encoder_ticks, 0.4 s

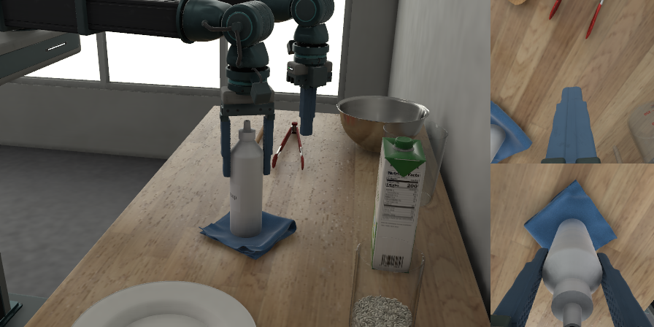R joints 13 163 163 0 -90 -123, 760 -340 124, 0 0 -100, -94 -34 0, 56. L joints -20 217 220 0 -90 -35, 840 -118 124, 0 0 -100, 82 57 0, 0. Torso joints 784. Camera 916 -1172 488, -17 91 -39, 98 19 1
2201,163,163,2046,1027,647,56,1820,217,220,2048,1027,1648,0,784

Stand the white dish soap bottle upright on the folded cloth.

2201,163,163,2046,1027,647,80,1820,217,220,2048,1027,1648,0,784
